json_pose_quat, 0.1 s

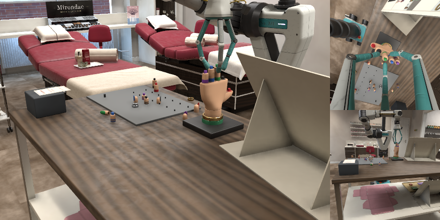R 416 39 1054, 2 4 -100, 99 -14 1, 35, tips 0 -24 199, 21 12 199, -21 13 199. Base. Camera 1196 757 1285, -59 -74 -33, -78 63 -2
{"arm": {"position": [0.416, 0.039, 1.054], "rotation": [0.007, -0.754, -0.657, -0.019], "gripper": 0.035, "thumb": [0.000, -0.024, 0.199], "index": [0.021, 0.012, 0.199], "middle": [-0.021, 0.013, 0.199]}, "base": [0.000, 0.000, 0.000]}

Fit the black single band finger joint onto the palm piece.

{"arm": {"position": [0.417, 0.039, 1.065], "gripper": 0.036, "middle": [-0.021, 0.012, 0.199]}}
